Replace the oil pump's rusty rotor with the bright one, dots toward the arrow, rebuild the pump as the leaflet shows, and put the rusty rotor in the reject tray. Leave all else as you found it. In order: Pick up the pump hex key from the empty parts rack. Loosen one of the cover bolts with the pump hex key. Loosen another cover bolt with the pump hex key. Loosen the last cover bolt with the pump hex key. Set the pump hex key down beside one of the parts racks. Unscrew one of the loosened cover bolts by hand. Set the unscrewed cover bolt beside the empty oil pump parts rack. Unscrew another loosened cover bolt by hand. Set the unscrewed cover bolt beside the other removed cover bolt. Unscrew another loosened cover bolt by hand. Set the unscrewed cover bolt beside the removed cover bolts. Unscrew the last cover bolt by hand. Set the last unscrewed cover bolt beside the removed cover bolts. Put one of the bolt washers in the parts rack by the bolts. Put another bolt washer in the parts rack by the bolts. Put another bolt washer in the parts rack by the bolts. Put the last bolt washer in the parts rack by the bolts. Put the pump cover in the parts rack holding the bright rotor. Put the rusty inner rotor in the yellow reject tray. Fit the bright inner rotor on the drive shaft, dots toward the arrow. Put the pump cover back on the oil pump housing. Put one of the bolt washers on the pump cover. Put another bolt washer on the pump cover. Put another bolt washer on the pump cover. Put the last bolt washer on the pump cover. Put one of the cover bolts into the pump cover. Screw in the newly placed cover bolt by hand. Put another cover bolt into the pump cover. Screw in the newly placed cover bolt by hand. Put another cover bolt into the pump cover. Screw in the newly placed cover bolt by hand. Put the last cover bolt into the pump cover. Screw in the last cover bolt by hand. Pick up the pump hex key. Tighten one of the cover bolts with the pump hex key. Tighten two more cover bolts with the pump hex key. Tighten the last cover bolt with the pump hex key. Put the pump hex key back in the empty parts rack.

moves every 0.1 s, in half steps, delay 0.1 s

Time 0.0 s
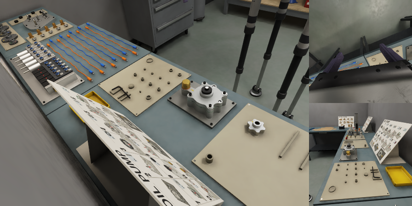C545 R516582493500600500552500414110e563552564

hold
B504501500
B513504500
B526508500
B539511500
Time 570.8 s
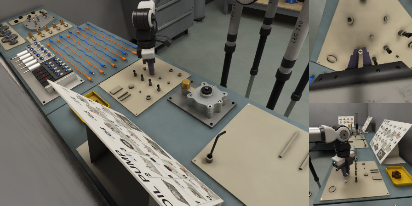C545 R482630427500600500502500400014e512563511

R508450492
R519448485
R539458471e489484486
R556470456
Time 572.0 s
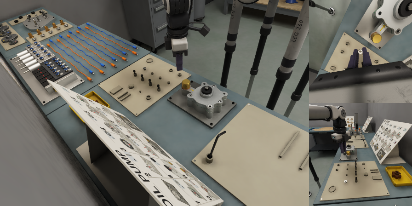C545 R511612403499600500503500400014e501551493

R568498445
R568498443
R568496443
R566498446
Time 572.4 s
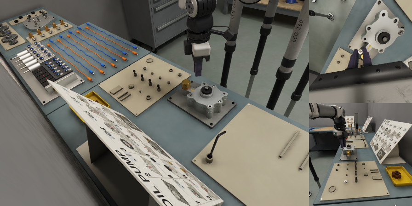C545 R526611391499600500503501400014e494548475

R562504444
R554510440
R542518446
R530524457
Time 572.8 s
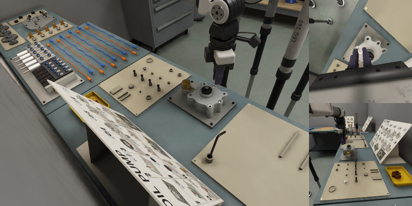C545 R540612379499600501503501400014e492546455

R517530477
R506530494
R500518500
R500506500
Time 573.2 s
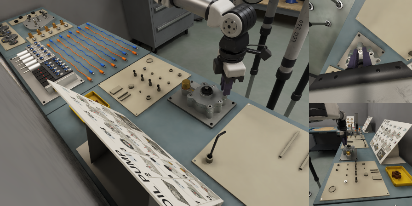C545 R544618373499600501503501400014e491549445

hold
hold
R498502502
hold
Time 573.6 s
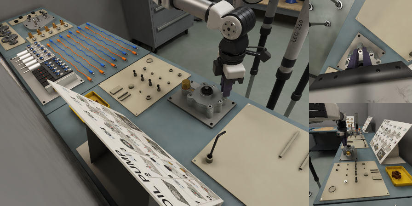C545 R544619373500600500503500400014e491549445

R500504502
hold
R500504500
hold
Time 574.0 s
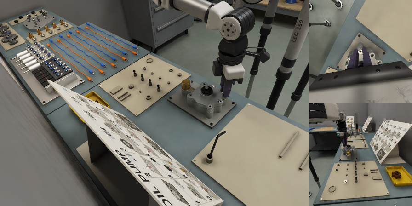C545 R544619373500600500503500400014e491549446

R500502500
hold
hold
R500502500500500500508
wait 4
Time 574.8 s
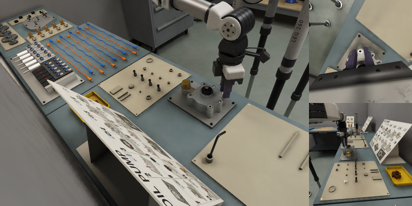C545 R544619373499600500503500400022e491549446

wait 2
R500484502
R496466506
R483460519e501490534
R467466535
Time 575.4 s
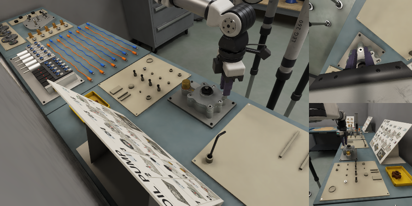C545 R544616374499600500503500400022e491548447

R450482554
R438494566
R432502569
R428504565
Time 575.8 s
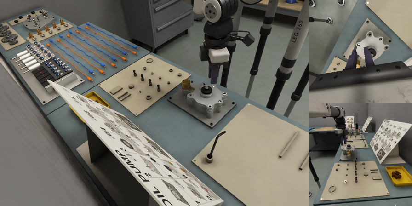C545 R534611384500600500503500400022e492548465

R426506563502502500500
R426506561
R426506561
R426504561
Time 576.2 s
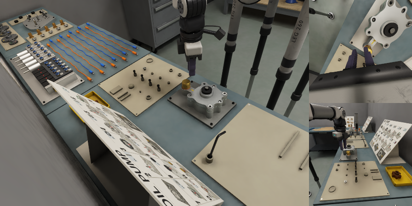C545 R518612398500600500502500400022e498550487

R424506561
R424506561
R426506563
R428506563
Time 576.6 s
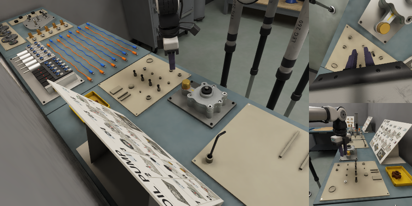C545 R501613412500600500502500400022e506553502

R428508563
R428512561
R428522559
R432534555
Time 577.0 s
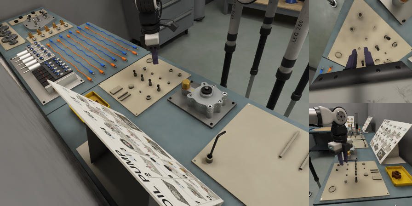C545 R486615425500600500502500400022e513555511

R448542544
R465546529
R483544515
R494536506
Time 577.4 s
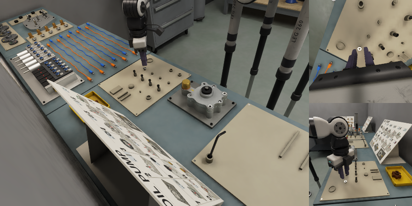C545 R474624435500600500502500400022e516560515

R500520502
hold
hold
hold
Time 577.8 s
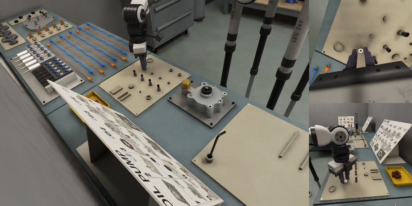C545 R473629436500600501502501400022e516562515

R500502498
hold
R500504500
R500506500
hold
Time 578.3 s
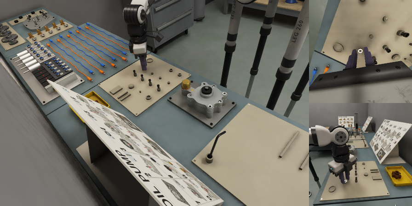C545 R473629436500600501502501400022e516562515

R500502500
hold
hold
R500502500
R498504500
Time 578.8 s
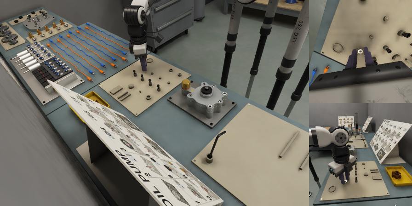C545 R473630436500600501502501400022e516563515

hold
hold
hold
R500500500500500500497
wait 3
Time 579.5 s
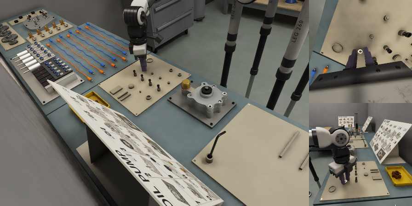C545 R473631436500600501502501400022e516563515

R500500500500500500497
hold
R500500500500500500497
hold
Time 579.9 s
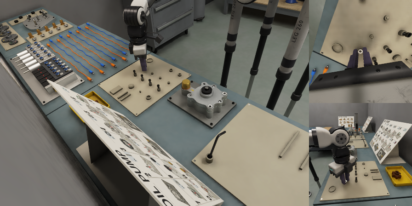C545 R473631436500600501502501400016e516563515

hold
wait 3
R502484502
R504464500e502490504
R508450492
